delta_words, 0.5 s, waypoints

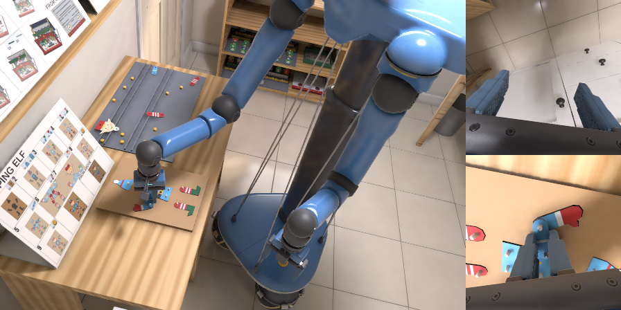R -130 1094 771, 0 100 0, -99 0 -17, 19. L 291 1068 549, -2 100 -2, 77 0 -63, 94. Base. Camera 1120, 10 74 67, 99 -13 0

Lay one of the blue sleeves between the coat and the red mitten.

R down 1 tipaway 0 open 14 L right 0 B500500500
